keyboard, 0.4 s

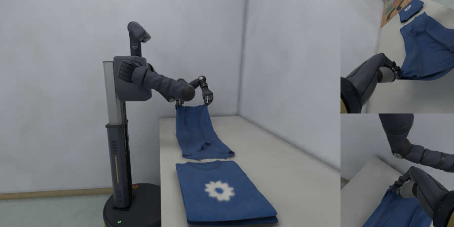R 56 266 1423, -1 99 13, -2 -13 99, 0, tips 15 39 125, 21 50 126, 6 51 126, -13 47 122, -28 49 109. L 288 265 1442, 2 100 -5, -26 5 96, 0, tips 15 -43 125, 22 -54 126, 2 -49 125, -12 -46 122, -28 -49 109. Base. Camera 447, 0 23 97, 100 2 0

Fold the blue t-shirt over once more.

R> d1 r22 s24 i1 L> d1 r21 s25
